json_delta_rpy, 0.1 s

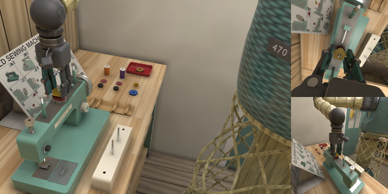R 541 -428 238, 0 0 -100, -77 64 0, 38. Base. Camera 634 264 694, -41 -70 -58, -89 45 9

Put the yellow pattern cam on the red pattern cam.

{"arm": {"position": {"x": 0.0, "y": 0.1, "z": -2.7}, "grip": 0.28}}
